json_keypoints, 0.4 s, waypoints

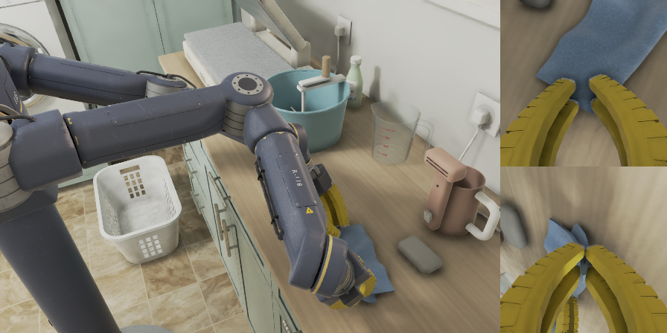R 534 -552 37, 52 11 -85, -85 16 -50, 0. L 612 -399 19, 20 -55 -81, -94 -34 0, 15. Camera 161 -880 740, 36 69 -63, 86 -51 -7
{"right": {"points": [472.2, -565.3, 138.9, 542.7, -553.1, 42.0, 525.6, -550.0, 32.1]}, "left": {"points": [588.6, -333.5, 116.9, 595.7, -405.3, 19.4, 629.0, -393.3, 19.4]}}

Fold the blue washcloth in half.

{"right": {"points": [465.8, -560.1, 134.3, 536.2, -552.9, 36.9, 519.3, -549.1, 27.0]}, "left": {"points": [588.7, -333.0, 115.0, 596.7, -404.4, 17.4, 628.7, -392.8, 17.5]}}
